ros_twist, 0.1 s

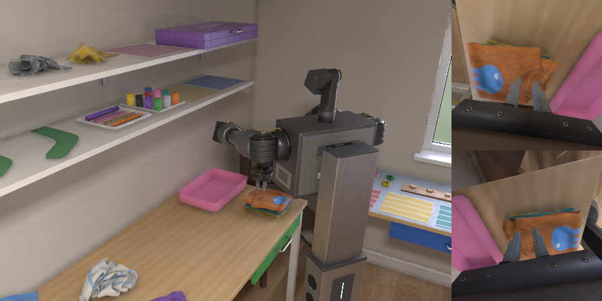R 602 -97 136, -4 20 -98, -77 -63 -10, 24. L 506 18 139, 19 -7 -98, 77 63 10, 24. Base. Camera -1193 961 1152, 85 -37 -38, -39 -92 2

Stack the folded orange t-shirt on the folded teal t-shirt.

right_twist: {linear: {x: -0.005, y: 0.088, z: -0.044}, angular: {x: -0.09, y: 0.18, z: 0.01}}
right_gripper: {position: 0.024}
left_twist: {linear: {x: -0.008, y: 0.086, z: -0.046}, angular: {x: -0.11, y: 0.03, z: -0.07}}
left_gripper: {position: 0.024}
cmd_vel: {linear: {x: 0.000, y: 0.000}, angular: {z: 0.00}}
